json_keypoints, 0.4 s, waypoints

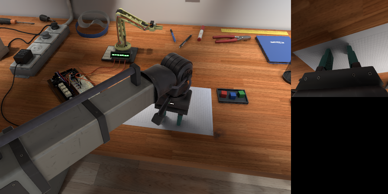R 539 -392 768, -1 0 -100, 14 99 0, 41. Camera 87 -398 1290, 70 13 -70, 17 -99 -2
{"arm": {"points": [540.0, -392.7, 887.9, 535.0, -422.3, 767.9, 543.5, -362.3, 768.0]}}

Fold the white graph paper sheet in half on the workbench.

{"arm": {"points": [558.3, -384.5, 887.9, 533.1, -401.0, 767.9, 583.3, -367.1, 768.0]}}
